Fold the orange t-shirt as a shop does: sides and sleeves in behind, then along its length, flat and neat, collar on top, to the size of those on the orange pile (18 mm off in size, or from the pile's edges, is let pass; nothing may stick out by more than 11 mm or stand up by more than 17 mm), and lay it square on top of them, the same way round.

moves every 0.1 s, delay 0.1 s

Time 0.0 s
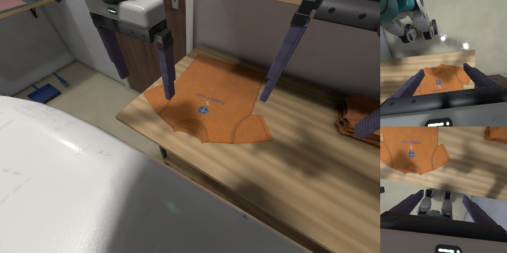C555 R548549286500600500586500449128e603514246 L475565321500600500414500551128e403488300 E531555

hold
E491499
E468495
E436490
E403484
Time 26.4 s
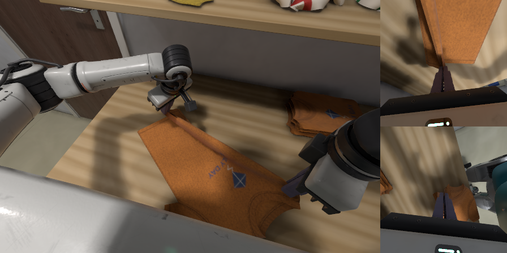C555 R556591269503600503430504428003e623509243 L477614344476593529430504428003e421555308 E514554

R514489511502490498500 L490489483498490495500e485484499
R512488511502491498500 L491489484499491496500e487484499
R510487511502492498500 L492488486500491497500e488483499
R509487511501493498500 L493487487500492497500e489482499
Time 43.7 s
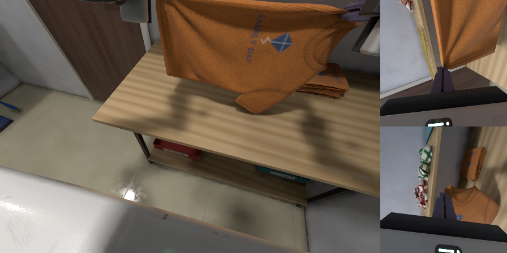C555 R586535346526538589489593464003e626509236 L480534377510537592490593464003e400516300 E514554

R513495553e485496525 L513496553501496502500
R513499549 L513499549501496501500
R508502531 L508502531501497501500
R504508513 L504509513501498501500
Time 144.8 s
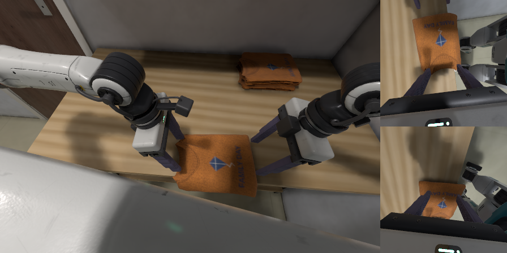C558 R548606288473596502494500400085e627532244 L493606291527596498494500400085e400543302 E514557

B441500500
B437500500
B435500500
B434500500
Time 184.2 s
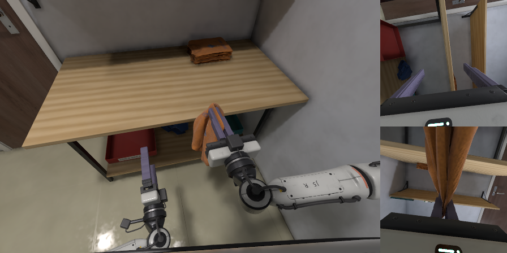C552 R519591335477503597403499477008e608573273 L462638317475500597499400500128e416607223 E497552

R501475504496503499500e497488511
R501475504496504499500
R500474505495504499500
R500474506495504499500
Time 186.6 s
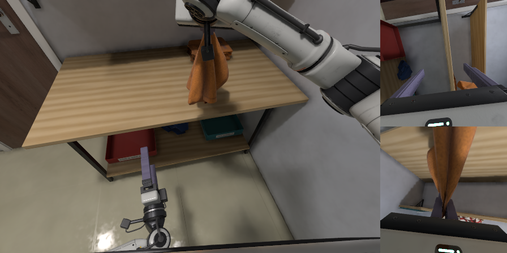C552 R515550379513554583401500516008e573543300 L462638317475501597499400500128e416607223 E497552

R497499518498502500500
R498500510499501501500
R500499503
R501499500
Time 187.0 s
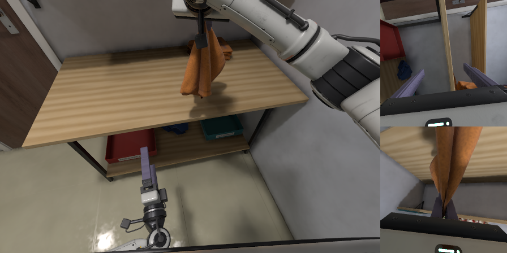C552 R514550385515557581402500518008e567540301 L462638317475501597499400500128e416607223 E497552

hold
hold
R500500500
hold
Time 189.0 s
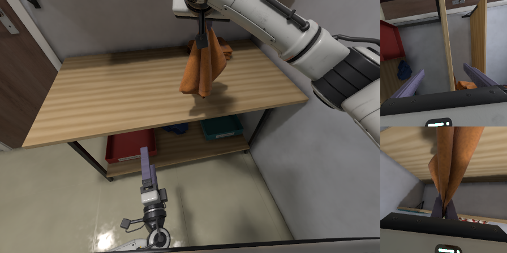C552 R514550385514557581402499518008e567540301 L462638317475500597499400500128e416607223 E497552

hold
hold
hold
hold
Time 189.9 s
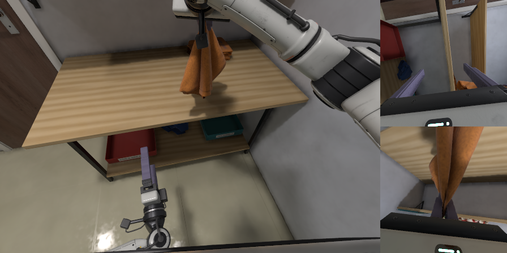C552 R514550385514557581402499518008e567540301 L462638317475500597499400500128e416607223 E497552

R495500496499497499500 L490487502496501506460
R493499495499497500500 L487484502496501507460
R493500495499497500500 L486483503496501507500
R492500495499496500500 L485482504495501508460
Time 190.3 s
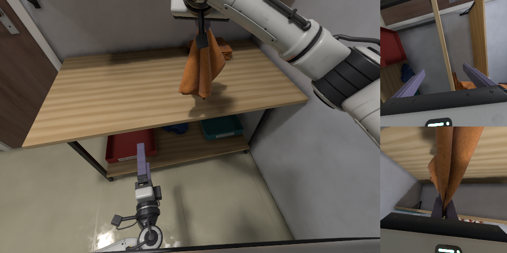C552 R512550384512558581401500514008e567540301 L457632318476504597508400506113e410605223 E497552

R492500494499495500500 L484481504494501509460
R491499493499495499500 L483480504494501509462
R490500493499495499500 L483479505494502509500e478486505
R489500492499494500500 L483479506494502510500e478485506
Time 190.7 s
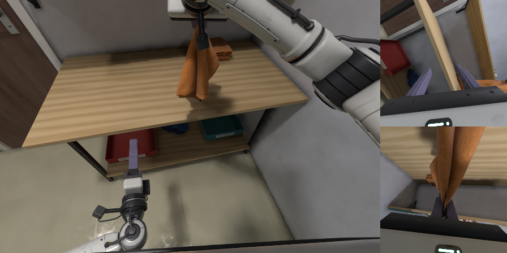C552 R508550381506559581400501507008e568540301 L450624320477510597521403515069e401600222 E497552

R490500492499494500500 L482479506494501511500e480485505
R490499492499494499500 L482479506493501511500
R489500492499494499500 L481479507492502512500
R488500491499493500500 L481479508492502512500
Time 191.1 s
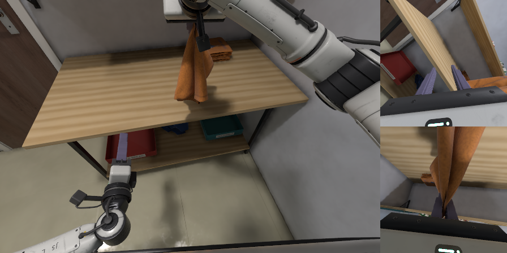C552 R503550378499560580400502497008e569541301 L442615322478517596537410525050e392594225 E497552

R488500491499493500500 L482481508492502512500
R488500491499493499500 L482482510492501513500
R486500490498492499500 L483484511491502513500
R486500490498492500500 L484486512489503510500
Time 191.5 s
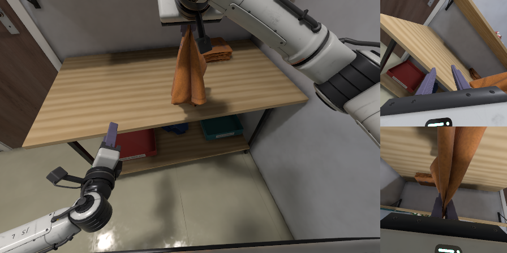C552 R498550373491561578401502487008e569541301 L434607327476525594554423534050e384586228 E497552

R487499490499492500500 L484489513486504507500
R487500489499492499500 L484491515485505506500
R486500489498492499500 L484492516485505506500
R485500489498492500500 L483494517484505506500
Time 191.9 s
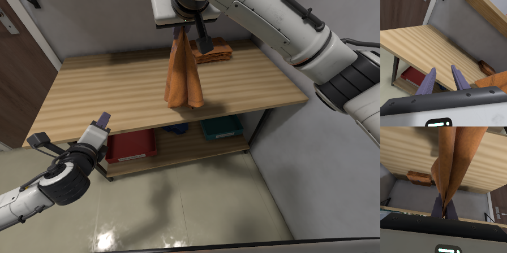C552 R492550369482563576403502475008e569541301 L427602333479541589565439544050e378576234 E497552

R486499489499491500500 L483495518484505506500
R486500489499491499500 L484495518484505506500
R487500489499492499500 L484496518484505505500
R486499489498492500500 L485495518485505505500
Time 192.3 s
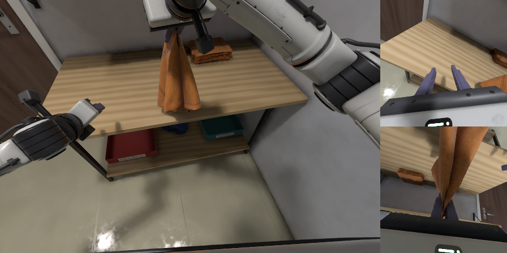C552 R485550364473565571407503463008e569541301 L420599341480559578574457552050e375567241 E497552

R486499489498492500500 L486495516485505506500
R486500489499492499500 L488494514485505506500
R486500489499492499500 L489493513485505506500
R487500489499492500500 L490491510485505506500
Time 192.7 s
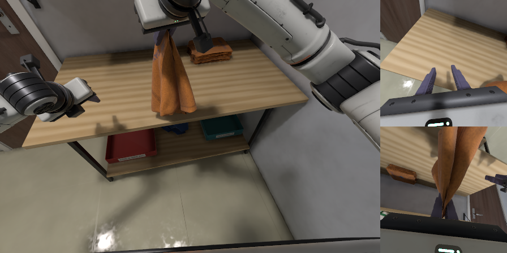C552 R479550359466566567412502452008e567541301 L414597348479574564581476554050e376562250 E497552

R488500490499492500500 L492490507485505506500
R488500489498492499500 L494489504486504506500
R488499490498492499500 L496488502487503505500
R488499490499493500500 L498484499489499501500
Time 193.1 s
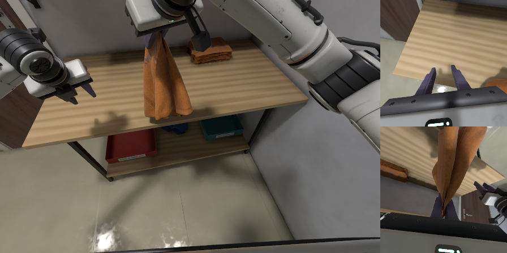C552 R474550354459568561418502442008e566541301 L411592351476585548586495551050e381558261 E497552

R489500490499493500500 L500481497491495497500
R489500490499493500500 L501477496492492495500
R489500491499494500500 L502474496492491494500e508481515
R490500492499494500500 L502472495493491494500e505473513
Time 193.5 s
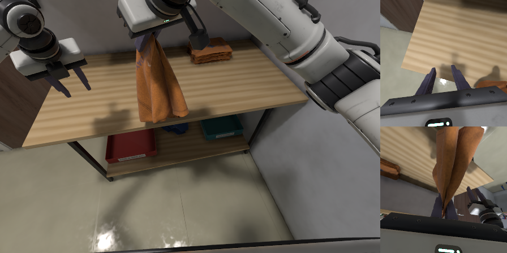C552 R469550350453569555424501435008e565541301 L411583349478592533581499558050e386553269 E497552

R491499492499494499500 L501470494494491495500e503469510
R492500492499494499500 L502470494494492495500e503468508
R492500493499495500500 L502470494494492495500e504468507
R492500493499495500500e498500500 L502471493494493495500e504470505
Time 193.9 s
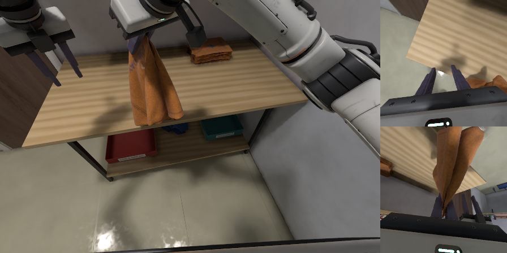C552 R465550347449570550430501429008e563541301 L411570347482596522573499568050e388540274 E497552

R493499494499495500500e497499500 L502473493495494496500e505474504
R493500494500496500500 L502475493496494496500e504476502
R494500495500497500500 L502478494496495497500e505477502
R497500497 L501487496497497498500e502485499
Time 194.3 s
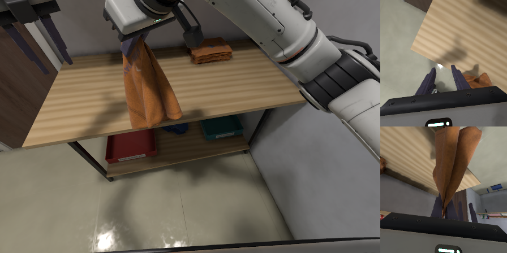C552 R462550344446570547435500424008e562541301 L412558344486598513566499575050e390528276 E497552

hold
R500500500500499500500 L500500500
hold
hold
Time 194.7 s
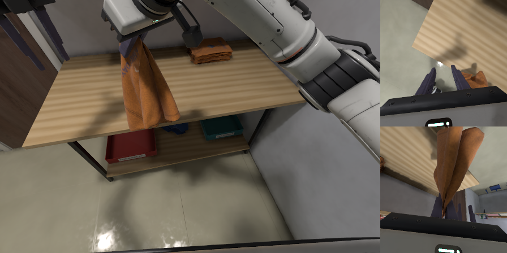C552 R461550344446570546436500424008e561541301 L413556343487599511565500576050e391524276 E497552

hold
hold
hold
hold
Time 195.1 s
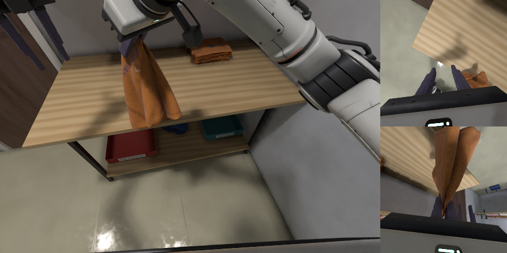C552 R461550344446570546436500424008e561541301 L413556343487599511565500576050e391524276 E497552

hold
hold
hold
hold
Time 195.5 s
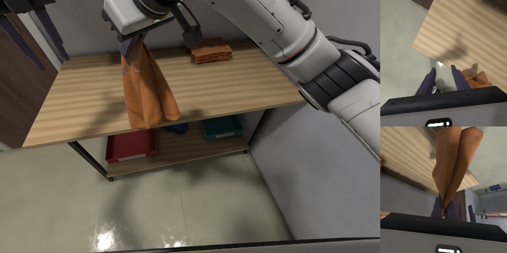C552 R461550344446570546436500424008e561541301 L413556343487599511565500576050e391524276 E497552

hold
hold
hold
hold
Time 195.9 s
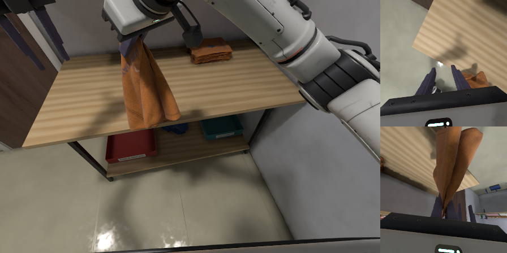C552 R461550344446570546436500424008e561541301 L413556343487599511565500576050e391524276 E497552

hold
hold
hold
hold
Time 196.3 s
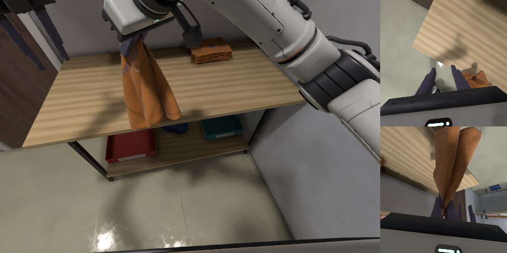C552 R461550344446570546436500424008e561541301 L413556343487599511565500576050e391524276 E497552

hold
hold
hold
hold
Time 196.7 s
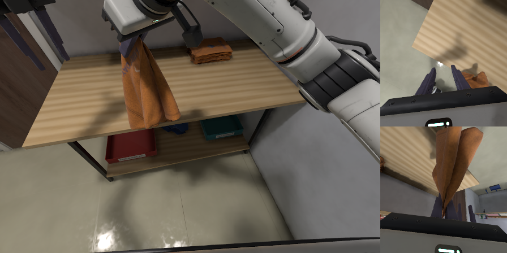C552 R461550344446570546436500424008e561541301 L413556343487599511565500576050e391524276 E497552

hold
L505502504500500500540e503497502
L510505508499500499500e506493503
L515506511499500498500e511491508
L517506513499500498500e513491508
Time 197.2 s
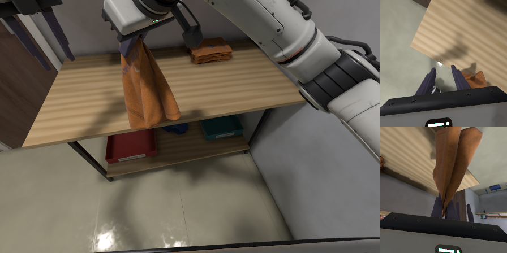C552 R461550344446570546436500424008e561541301 L415558345488599510565500576050e392522277 E497552

L519506513499500498500e514490508
L522506512498499498500e517491509
L524507512498499498500
L525508512498500497500
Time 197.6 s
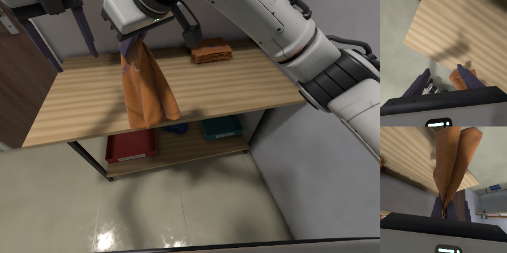C552 R461549344446570546436500424008e561541301 L425560351491599507564500577090e399518281 E497552

L526508510498500497500
L527506508499500497500
L527505507499500498500
L525505506499500498500
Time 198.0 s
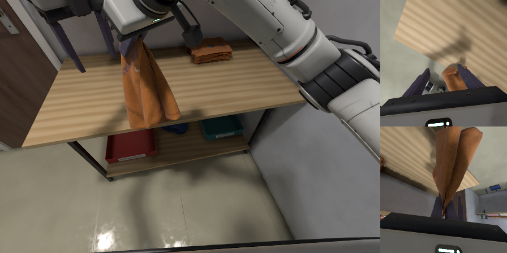C552 R461550344446571546435500424008e561541301 L436564355495600504564500577090e408519287 E497552

L523504504
L522503502499500499500
L519503501499500499500
L516502501
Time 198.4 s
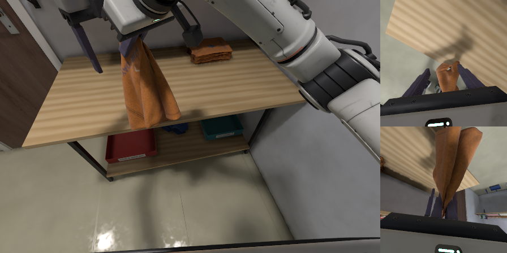C552 R461549344446570546436500424008e561541301 L446565357497600502564500577090e416519290 E497552

L508501500500500499500
hold
L500500500
hold
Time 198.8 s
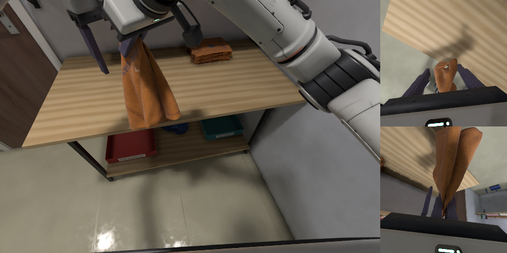C552 R461549344446570546436500424008e561541301 L449566357498600502564500577090e419520291 E497552

hold
L502500498
L504500497500500500503
L507500495
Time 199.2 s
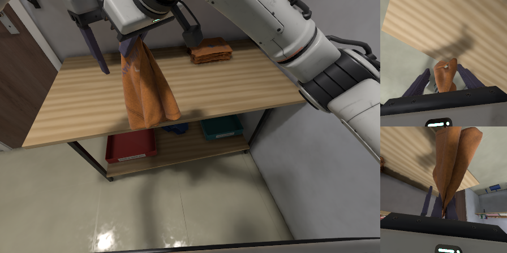C552 R461550344446570546436500424008e561541301 L450566356498600502564500577090e419520291 E497552

L509499493499500499495
L510499492e499498500
L511500492499500499487e499497499
L511500493
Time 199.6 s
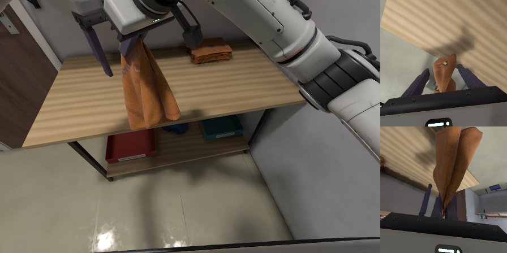C552 R461550344446570546436500424008e561541301 L454566353499600501564500577089e418520291 E497552

L509499494500500500494
L508499494
L506499496
L503500498499500499500
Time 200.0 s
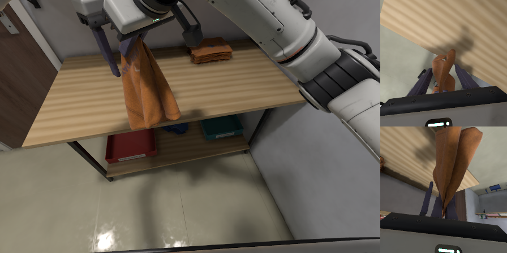C552 R461549344446570546436500424008e561541301 L458565351499600501564500577074e418519290 E497552

hold
hold
L500500500500500500493
hold
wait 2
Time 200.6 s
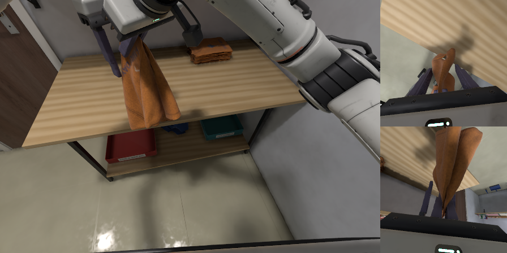C552 R461549344446570546436500424008e561541301 L458565350500600500564500577074e418520290 E497552

L500500499
hold
hold
hold
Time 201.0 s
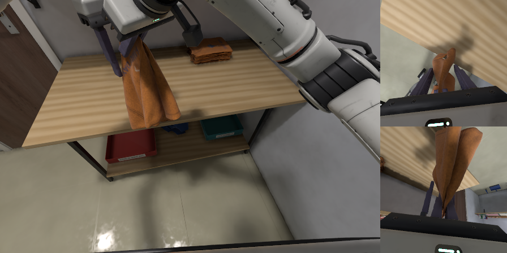C552 R461549344446570546436500424008e561541301 L458565350500600500564500577067e418520290 E497552

L499500500500500500494
hold
hold
L500500500500500500504
hold
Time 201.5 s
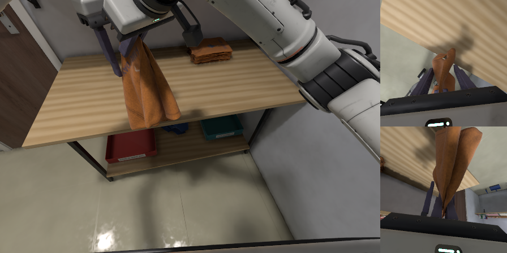C552 R461549344446570546436500424008e561541301 L458565350500600500564500577061e418520290 E497552

hold
L500500500500500500493
hold
L500500499
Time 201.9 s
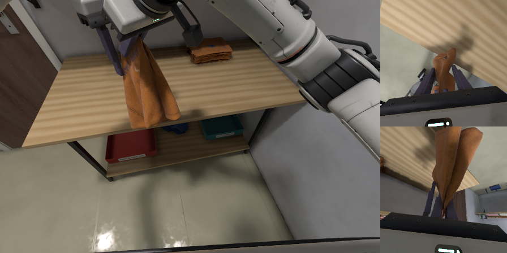C552 R461549344446570546436500424008e561541301 L458565350500600500564500577054e418520290 E497552

hold
L500500500500500500492
L499500500
hold
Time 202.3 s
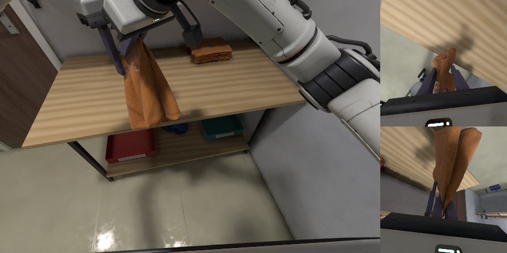C552 R461549344446570546436500424008e561541301 L458565350500600500564500577046e417520290 E497552

hold
L500500500500500500494
hold
L500500499
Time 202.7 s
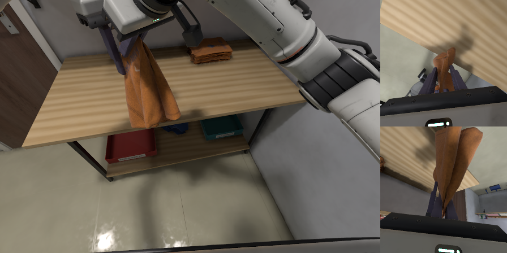C552 R461549344446570546436500424008e561541301 L458565350500600500564500577040e417520290 E497552

hold
hold
L500500500500500500493
hold
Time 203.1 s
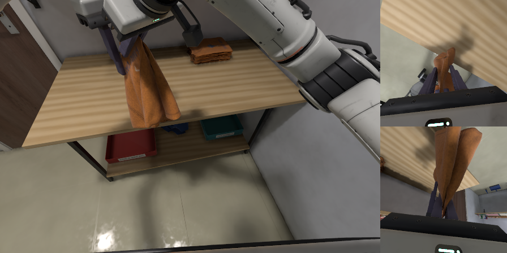C552 R461549344446570546436500424008e561541301 L458565350500600500564500577033e417520290 E497552

hold
hold
hold
hold
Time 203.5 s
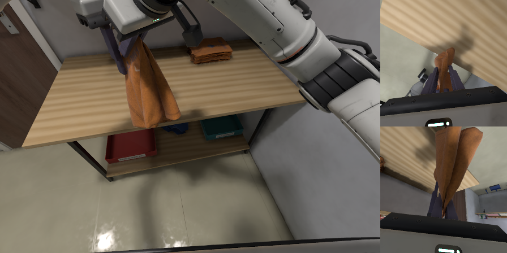C552 R461549344446570546436500424008e561541301 L458565350500600500564500577033e417520290 E497552

L499500500500500500505
hold
hold
L500500500500500500496
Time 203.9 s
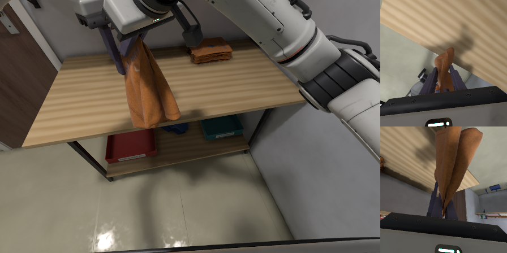C552 R461549344446570546436500424008e561541301 L458565350500600500564500577038e417520290 E497552

hold
hold
hold
hold
